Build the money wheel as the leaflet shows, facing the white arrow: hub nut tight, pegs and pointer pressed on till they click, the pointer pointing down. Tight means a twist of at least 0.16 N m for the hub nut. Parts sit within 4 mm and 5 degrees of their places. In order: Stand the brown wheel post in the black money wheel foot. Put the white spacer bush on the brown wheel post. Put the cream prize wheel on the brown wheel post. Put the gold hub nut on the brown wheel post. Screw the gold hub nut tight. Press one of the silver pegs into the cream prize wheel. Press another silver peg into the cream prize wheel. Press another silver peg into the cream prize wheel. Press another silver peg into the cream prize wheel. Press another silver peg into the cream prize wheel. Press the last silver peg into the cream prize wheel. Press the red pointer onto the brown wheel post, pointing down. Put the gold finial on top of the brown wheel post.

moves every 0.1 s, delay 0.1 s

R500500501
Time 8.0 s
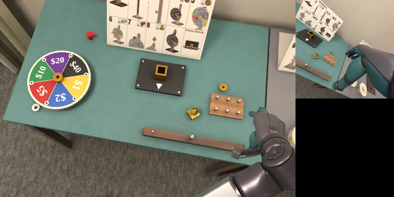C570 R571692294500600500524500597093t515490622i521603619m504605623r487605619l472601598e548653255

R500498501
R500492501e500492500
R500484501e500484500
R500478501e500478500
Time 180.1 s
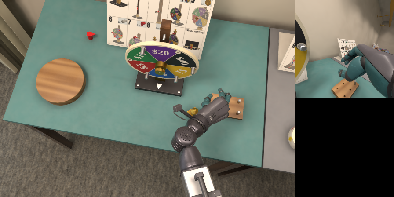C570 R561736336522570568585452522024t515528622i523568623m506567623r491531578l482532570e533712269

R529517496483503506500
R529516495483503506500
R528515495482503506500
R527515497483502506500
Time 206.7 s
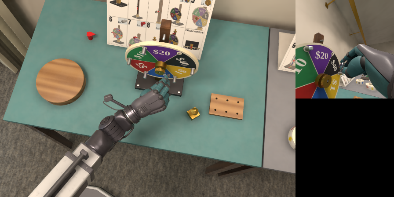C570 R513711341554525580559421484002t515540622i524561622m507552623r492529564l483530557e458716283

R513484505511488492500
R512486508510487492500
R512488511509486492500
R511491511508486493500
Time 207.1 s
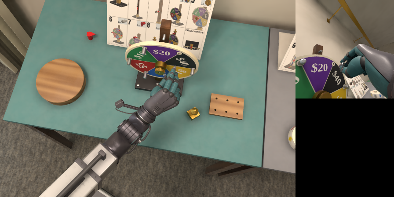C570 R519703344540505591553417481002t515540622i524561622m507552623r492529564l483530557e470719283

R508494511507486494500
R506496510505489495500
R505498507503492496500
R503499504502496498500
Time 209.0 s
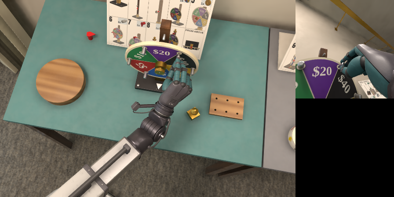C570 R523700351518495598548414486002t515540622i524561622m507552623r492529564l483530557e486722288

R501501503
R501501504
R502500505
hold
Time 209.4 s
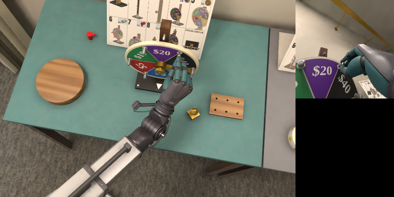C570 R523700352518494598548414486002t515540622i524561622m507552623r492529564l483530557e486723289

hold
hold
R500499502498499500500t501511496i498490497m500498499
R501498502494499501500t502515494i498488497m499496498
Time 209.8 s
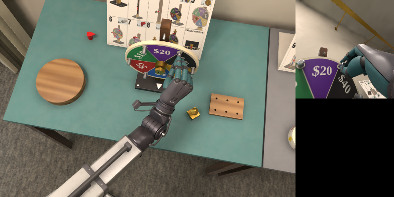C570 R523700352517495598548413487002t515540622i524561622m507552623r492529564l483530557e487722289

R501498502494499501500
R501499503496499500500i497487496
R502500505498499500500t504515494i497487496m500497499
R502500507499499501500t504512495i497488496m500499500
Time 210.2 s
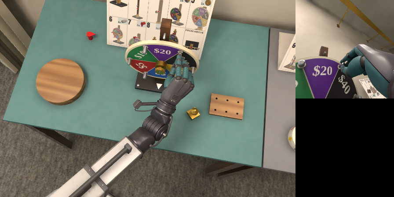C570 R524700353516502599549413494000t514541621i524560622m506550622r492529564l483530557e487719288

R501500508
R500501509t504515494i497486496m500498499
R500502509
R501501509
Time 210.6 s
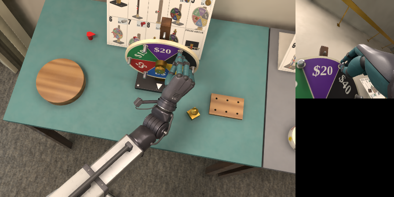C570 R524700355515502599550413494000t514542621i524561622m506550622r492529564l483530557e488719289

R501501509t505515494i498489497m500499500
hold
Rt502514494i499493498m500493497
hold
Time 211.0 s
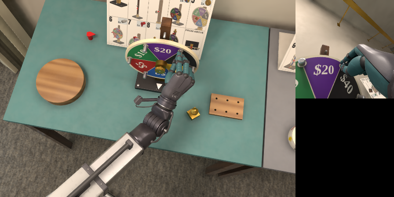C570 R524700356515502599550413494000t515545620i523557622m506549622r492529564l483530557e488719291

hold
Rt501515493
R500501503502500499500
R500502500507502499500
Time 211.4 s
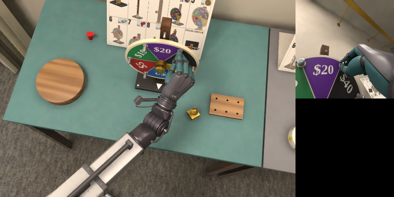C570 R524700356515502599550413494000t517543621i525559622m507549622r492529564l483530557e488719291

R500503498509503499500
R500502499
Rt500510496i498494499m499497498
Rt500502500i500498500m500499500
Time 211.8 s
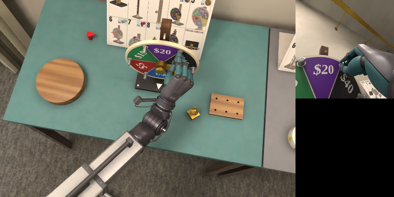C570 R524700356518493598548414485000t517543621i525561623m507549622r492529564l483530557e488723293

Rt500500499i500499500m500501500
Rt500500499i499500500
Rt500500499i499500500m500502500
Rt500499500i499500500
Rt500497500i500503500m501506500
Rt499491500i500509500m501515500r500500503l500499504
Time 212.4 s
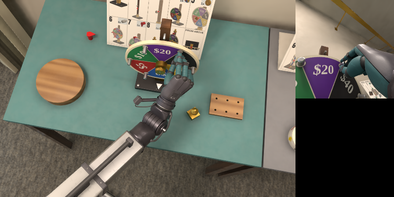C570 R524700356518493598548414485001t517540621i525563623m506549622r492529564l483530557e488723293

Rt498491500i499509500m501517500r500499506l500501508
Rt498494501i499501500m499509501r499501509l500501506
Rt498497501i499496499m499501501l500503506
Rt499498501i500494500r499501505l500501506
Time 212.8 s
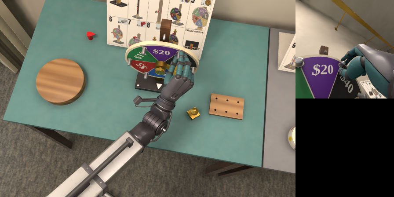C570 R524700356518493598548414485021t516532621i524571623m507566622r492529570l482531563e488723293

Rr500501503
Ri500497500r500501503l500501504
Rr500501502
hold
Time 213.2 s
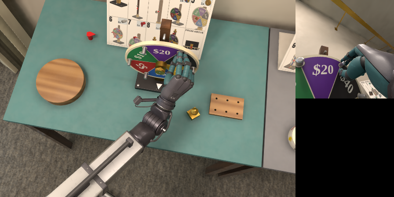C570 R524700356518493598548414485019t515531622i524564623m507564623r492531577l482532569e488723293

hold
R497499490t500497500i500502500m500503500
R491496479499500500500t500493500i500509500m500506500
R477488481494500499500t500491500i500510500m500509500
R463480489490500498500t500492500i500509500m500509500
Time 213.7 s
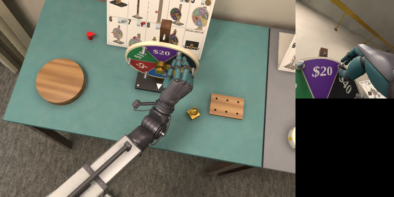C570 R522700351518494598548414486024t515528622i524567623m507567623r492531578l482533570e486722288

R457478497487501498500i500504499
R456480504486501498500
R454483513486501497500
R454487522485501497500
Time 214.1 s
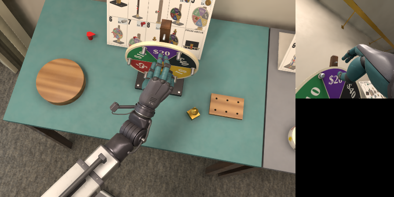C570 R505691348519511598546411501040t514520622i524575623m507575623r492531578l482533570e469708280

R457495529484501498500
R463503534484500499500
R468512537484499499500
R471518539483499499500
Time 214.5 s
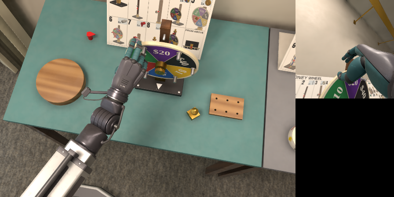C570 R486689359521533592543412522041t514520622i524575623m507576623r492531578l482533570e453697285

R473521541483499500500
R475522541483498500500
R477525538483497500500
R480528535483497500500
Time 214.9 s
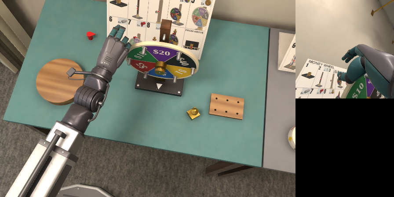C570 R473699376520555581541420544041t514520622i524575623m507576623r492531578l482533570e445693299

R478530535484496500500
R475531536484494501500
R477530534484493501500
R479529531484493500500
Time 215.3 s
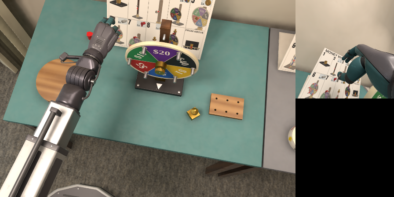C570 R463713390516574566538434565041t514520622i524575623m507576623r492531578l482533570e440694315

R480531529485493500500
R480533527485493501500
R480532524485493501500
R481532523485492501500
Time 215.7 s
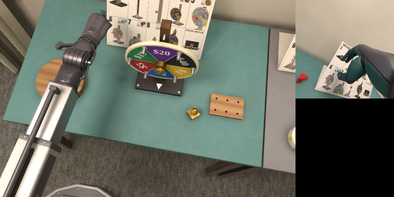C570 R453727402510587548530451582041t514520622i524575623m507576623r492531578l482533570e437696331

R481533523485492501500
R481533523485492501500
R482533521486491502500
R484533519486491502500
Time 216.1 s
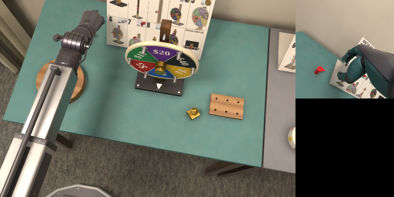C570 R444742412505596527519472594041t514520622i524575623m507576623r492531578l482533570e434700347

R485533518486492501500
R486531517487492501500
R489525514490493501500
R492518510493495501500
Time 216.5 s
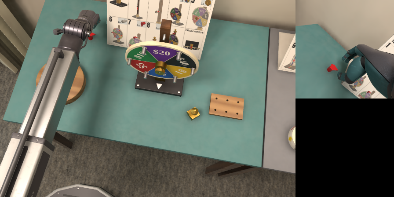C570 R437757419501600507507493600041t514520622i524575623m507576623r492531578l482533570e433707363

R496509505496498501500
R499502502
hold
hold
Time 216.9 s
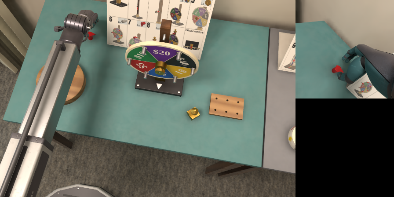C570 R434762421500600500503500600041t514520622i524575623m507576623r492531578l482533570e432709370

hold
hold
R501509499
R500518499t501504500i500499500m500498500
R500521499t501507500i500496500m500495500
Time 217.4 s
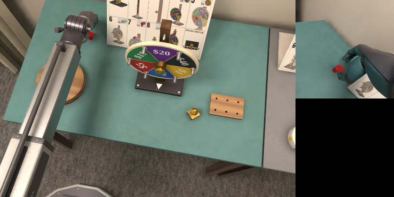C570 R434766421500600500503500600040t515520622i524575623m507575623r492531578l482533570e432713369

R501520499
R501517499t500505500i500496500m500495500
R501513500t500505500i500496500m500495500
R501507500t500505500i500496500m500495500
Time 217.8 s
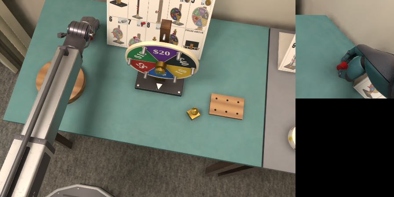C570 R434773421500600500503500600028t515527622i524571623m507569623r492531578l482533570e432718369

Rt500505500i500496500m500495500
Rt499505500i500496500m500495500
Rt499505500i500496500m500495500
Rt500500499i500496500m499500500
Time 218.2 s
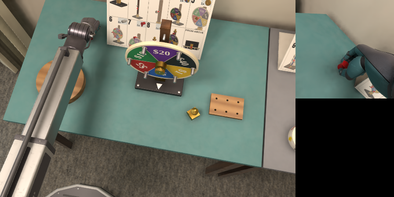C570 R434774421500600500503500600018t515532623i524566623m507564623r492531578l482533570e432720369

Ri500496499m500500499
Rt500505498i499499500m500496499
Rt501513496i499497499m500493498r500499497l501499498
Rt501514496r500499496l502499496
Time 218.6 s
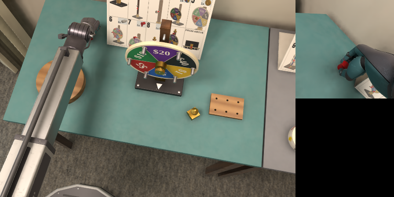C570 R434774421500600500503500600017t515532622i524564623m506563623r492531578l482533570e432720369

Rt501514496i499495499m500493498r500499496
Ri499494499m500492497r500499496l502499496
Rr500499496l501499496
R500499500t501513495i499493498r500499496l501499496
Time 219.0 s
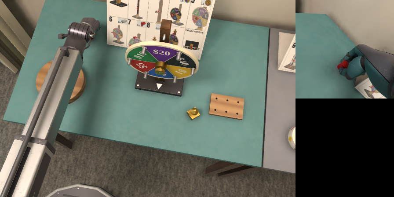C570 R434774421500600500503500600015t515534622i524564623m507563623r492530573l483531565e432720369

R501489500t501514495r500499496l501500496
R501477499501500501500t501515495m499491497r500499496l501500497
R503466496504502503500r500499496l500500497
R506459492507505505500r500499496
